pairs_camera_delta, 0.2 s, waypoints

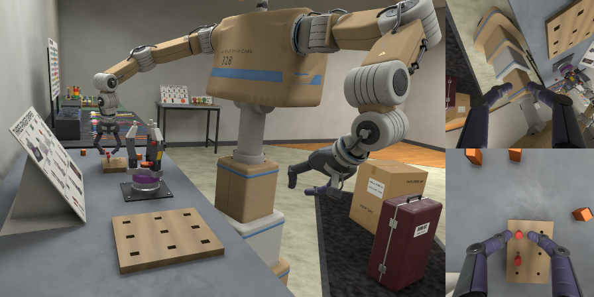R -502 12 1295, -17 88 44, 91 -3 42, 25, tips 0 -21 146, 0 21 146. L 180 89 674, -34 52 79, -91 -39 -13, 25, tips 0 21 146, 0 -20 147. Base. Camera 422, 8 -97 -24

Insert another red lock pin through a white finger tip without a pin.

R: position x=-2 y=+0 z=-1 rotation rx=-0.7 ry=+0.4 rz=+0.1 grip=-10 thumb thumb_x=+0 thumb_y=+5 thumb_z=+0 index index_x=+0 index_y=-5 index_z=+0 | L: position x=+0 y=+0 z=+0 rotation rx=-0.3 ry=+0.1 rz=+0.4 grip=+1 index index_x=+0 index_y=+0 index_z=+0 | base forward=+0 left=+0 turn_left=+0.0
